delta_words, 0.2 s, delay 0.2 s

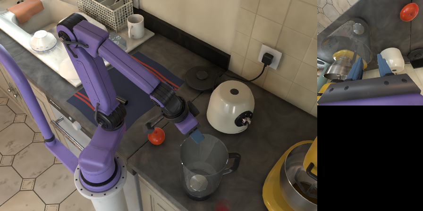R 88 744 530, 41 90 13, -47 10 87, 42. Camera 971, -2 76 65, 100 2 0

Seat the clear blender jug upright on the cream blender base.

R down 33 away 1 tipaway 0
